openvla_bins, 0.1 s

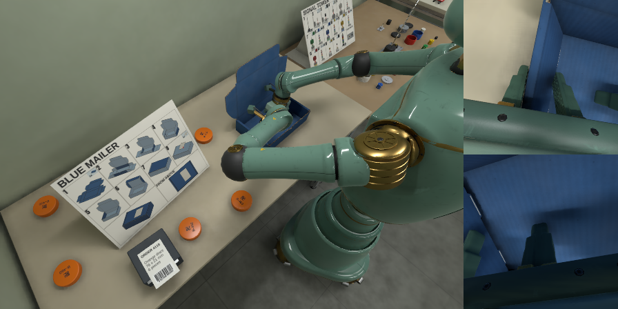R 168 -130 1110, -20 68 70, 69 -41 59, 0. L 85 -86 1054, -36 17 92, 72 -58 39, 35. Base. Camera 868, 1 -55 -83

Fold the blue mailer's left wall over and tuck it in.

128 128 128 128 128 128 1 127 129 128 133 124 131 37 128 128 128
